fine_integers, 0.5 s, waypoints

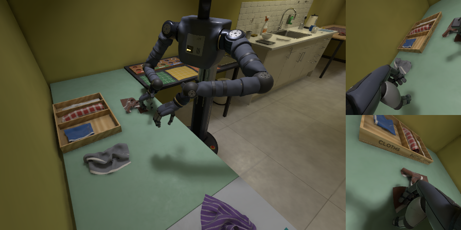R 392 -196 17, -8 3 -100, 53 -85 -7, 37, tips 15 3 124, 21 54 125, 4 56 126, -12 56 122, -28 77 110. L 571 137 182, 8 -3 -100, -66 75 -8, 34, tips 15 -22 124, 21 -71 125, 4 -71 125, -13 -72 122, -28 -73 109. Base. Camera 1059 566 732, -63 -48 -61, -62 78 2
39151,-19553,1688,-29715,-8508,1125,3708,1523,316,12423,2105,5443,12502,360,5605,12568,-1212,5597,12171,-2793,7667,10964,57111,13672,18160,-10867,28804,-887,3376,1514,-2237,12438,2073,-7079,12496,407,-7147,12533,-1278,-7164,12197,-2785,-7323,10920,0,0,0

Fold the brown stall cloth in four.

36816,-15110,1382,-28726,-11407,888,3801,1516,307,12419,2129,5596,12559,365,5661,12588,-1225,5656,12184,-2793,7724,10888,57155,13677,18158,-10869,28809,-886,3356,1527,-2276,12439,2071,-7085,12494,411,-7125,12528,-1276,-7170,12194,-2780,-7342,10920,-21,-3,-1
